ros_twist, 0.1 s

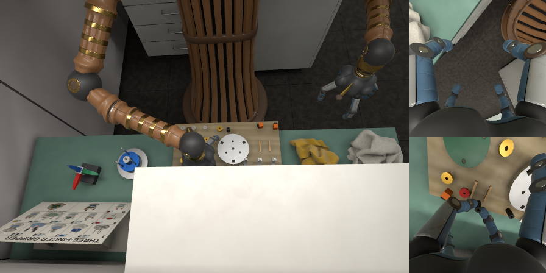R 612 -73 66, 1 0 -100, 44 90 0, 10, tips 0 -14 178, 133 0 167, 0 16 178, -132 0 169. L 340 500 109, 0 0 -100, -1 -100 0, 150, tips 0 85 179, 85 0 179, 0 -84 179, -84 0 179. Base. Camera 861 50 1125, -33 -10 -94, -1 99 -10

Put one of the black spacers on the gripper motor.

right_twist: {linear: {x: 0.000, y: 0.000, z: 0.026}, angular: {x: 0.00, y: 0.00, z: 0.00}}
right_gripper: {position: 0.000}
right_thumb: {thumb_x: 0.000, thumb_y: 0.000, thumb_z: 0.000}
right_index: {index_x: -0.028, index_y: 0.000, index_z: 0.019}
right_middle: {middle_x: 0.000, middle_y: 0.000, middle_z: 0.000}
right_ring: {ring_x: 0.011, ring_y: 0.000, ring_z: 0.005}
left_twist: {linear: {x: 0.000, y: 0.000, z: 0.000}, angular: {x: 0.00, y: 0.00, z: 0.00}}
left_gripper: {position: 0.150}
left_thumb: {thumb_x: 0.000, thumb_y: 0.000, thumb_z: 0.000}
left_index: {index_x: 0.000, index_y: 0.000, index_z: 0.000}
left_middle: {middle_x: 0.000, middle_y: 0.000, middle_z: 0.000}
left_ring: {ring_x: 0.000, ring_y: 0.000, ring_z: 0.000}
cmd_vel: {linear: {x: 0.000, y: 0.000}, angular: {z: 0.00}}
